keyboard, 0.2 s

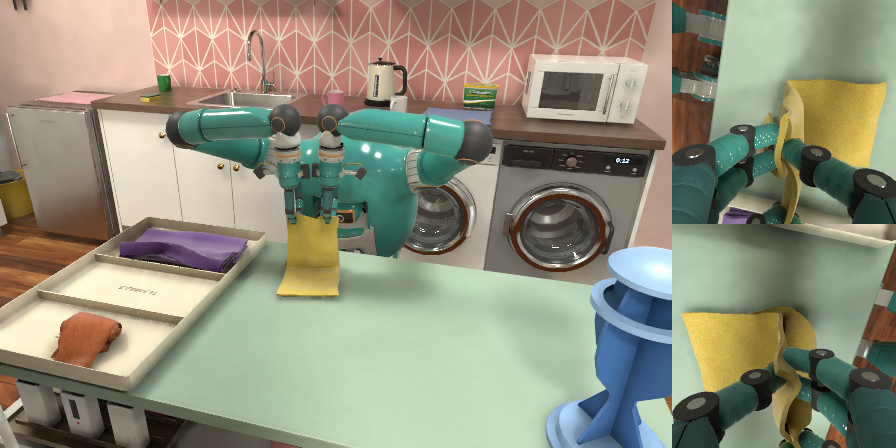R -97 468 1080, 5 100 2, 5 -3 100, 0, tips 0 -5 142, 12 7 144, -12 8 145. L -15 467 1082, -5 100 3, -5 3 -100, 0, tips 0 7 142, 12 -9 145, -12 -11 145. Base. Camera 1408, 0 41 91, 100 -1 0

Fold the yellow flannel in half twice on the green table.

R> a1 r2 w3 L> r1 w2 x1
